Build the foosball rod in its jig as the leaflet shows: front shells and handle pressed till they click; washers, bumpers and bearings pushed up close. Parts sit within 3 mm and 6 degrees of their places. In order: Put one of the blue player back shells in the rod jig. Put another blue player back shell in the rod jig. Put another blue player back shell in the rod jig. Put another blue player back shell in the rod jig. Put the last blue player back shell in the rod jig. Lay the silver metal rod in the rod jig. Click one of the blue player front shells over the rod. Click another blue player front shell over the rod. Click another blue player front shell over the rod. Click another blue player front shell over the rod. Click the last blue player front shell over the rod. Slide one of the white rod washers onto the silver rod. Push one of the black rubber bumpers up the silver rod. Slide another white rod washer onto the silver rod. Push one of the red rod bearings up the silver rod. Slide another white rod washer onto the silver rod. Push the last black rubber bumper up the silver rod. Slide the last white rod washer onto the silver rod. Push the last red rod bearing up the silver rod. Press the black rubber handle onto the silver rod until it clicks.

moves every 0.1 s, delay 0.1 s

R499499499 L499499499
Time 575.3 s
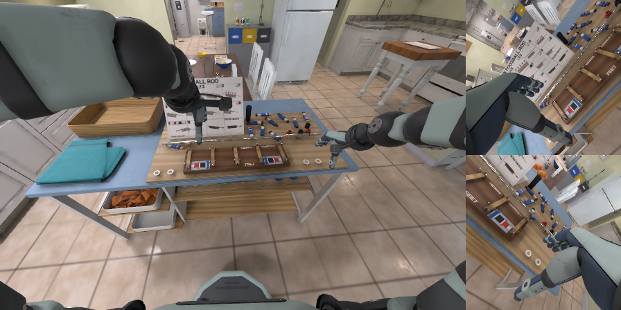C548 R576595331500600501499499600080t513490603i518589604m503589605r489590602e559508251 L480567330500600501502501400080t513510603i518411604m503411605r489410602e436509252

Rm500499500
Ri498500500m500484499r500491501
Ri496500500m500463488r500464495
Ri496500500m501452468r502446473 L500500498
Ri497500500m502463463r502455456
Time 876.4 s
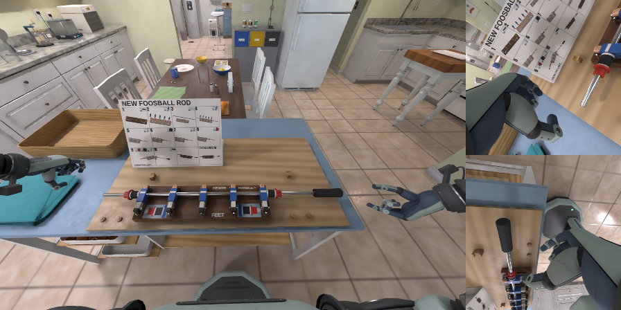C548 R605606299424533557503588453032t513509605i513570606m505537562r492534555e599522247 L375607316501600500467500406024t513486591i514435591m506464563r492466555e374574235

hold
hold
hold
hold
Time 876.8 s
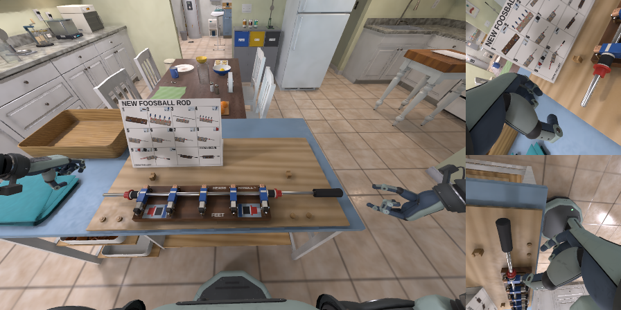C548 R605606299424533557503588453032t513509605i513570606m505537562r492534555e599522247 L375607317500600500467500406024t513486591i514435591m506464563r492466555e374574235

hold
hold
hold
hold
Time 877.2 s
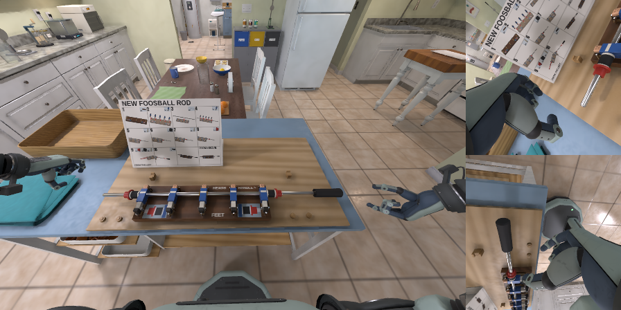C548 R605606299424533557503588453032t513509605i513570606m505537562r492534555e599522247 L375607317500600500467500406024t513486591i514435591m506464563r492466555e374574235

done
